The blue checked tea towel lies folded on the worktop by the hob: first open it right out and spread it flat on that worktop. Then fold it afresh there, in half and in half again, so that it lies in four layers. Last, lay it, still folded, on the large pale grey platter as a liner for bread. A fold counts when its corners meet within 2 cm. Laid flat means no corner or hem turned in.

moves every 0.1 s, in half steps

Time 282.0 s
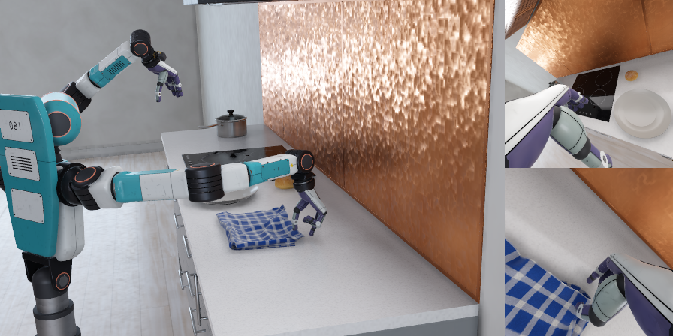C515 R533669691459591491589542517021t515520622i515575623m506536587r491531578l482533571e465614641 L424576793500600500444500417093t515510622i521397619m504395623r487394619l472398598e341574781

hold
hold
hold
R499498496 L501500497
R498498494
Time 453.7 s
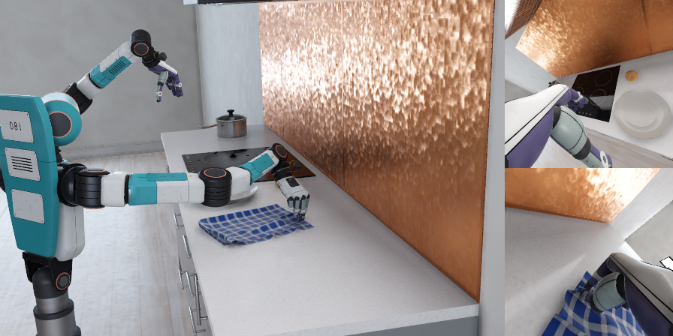C515 R533672724503600495555494417000t516541623i518552620m507533571r492528564l483531556e468630682 L425576794500600500444500417093t515510622i521397619m504395623r487394619l472398598e342575781

R504494467
R505500469
R505504471
R505504475
R503502482
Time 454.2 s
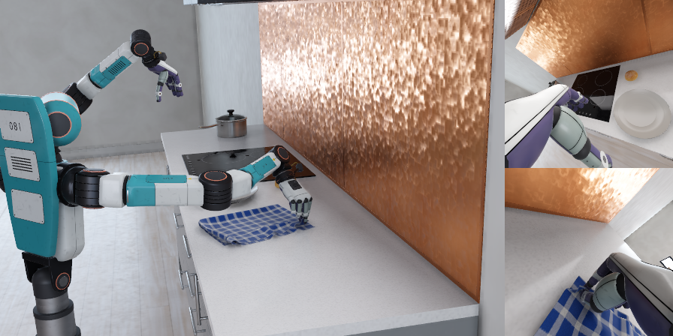C515 R535672716503600495555494417000t516541623i518552620m507533571r492528564l483531556e468630675 L425576793500600500444500417093t515510622i521397619m504395623r487394619l472398598e342575781

R499502492
hold
R498500501 L497500499
hold
hold
hold
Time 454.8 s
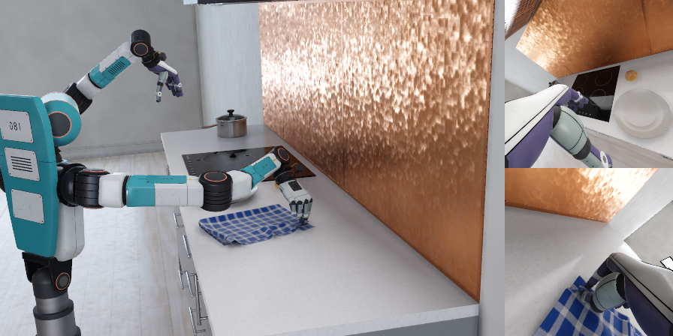C515 R535672716503600495555494417000t516541623i518552620m507533571r492528564l483531556e468630674 L424576793500600500444500417093t515510622i521397619m504395623r487394619l472398598e342575781

hold
R501500502 L498498501
hold
hold
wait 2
R502500499501500502500
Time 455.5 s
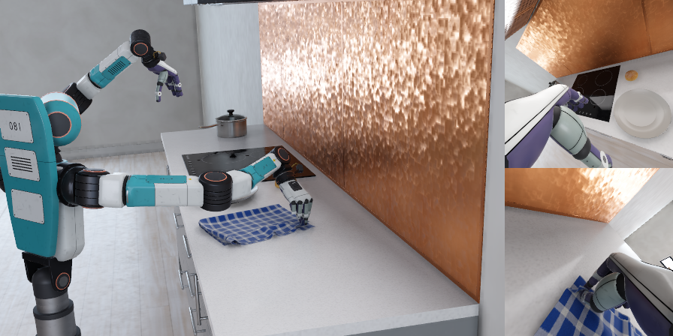C515 R535672716503600495555494417000t515541622i518552620m507533571r492528564l483531556e468630674 L424576793500600500444500417093t515510622i521397619m504395623r487394619l472398598e342575781

R506502498503500503500t500511496i501493497m500500503r499501502l500500502
R508502498505500503500t500503498i499500500m500501510r499499505l500500508
R504502494505500503500t500501499i500502500m500502510r499501509l500500510
R504502492503500503500t500497499i499505501l500500507
R506502492503500503500t500498500m500501503r500501505
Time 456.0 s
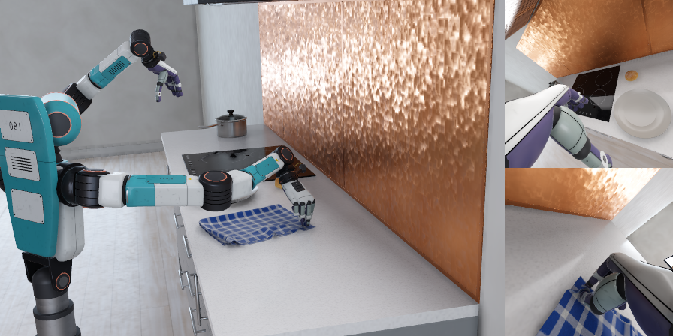C515 R536673715500600499555499416000t515539622i517557621m506534580r491529574l482531565e468630674 L424576793500600500444500417093t515510622i521397619m504395623r487394619l472398598e342575781

R504500492505500503500t500495500i499506501m500501503r500501503l500501502
R504500492t500492500i499506501m500501503r500501503l500501502
R504500492t500488499i499508501m500502506r500502503l500501505
R503500491t500485499i499509501l500501504
R505502490t500486499i499507501 L500500500
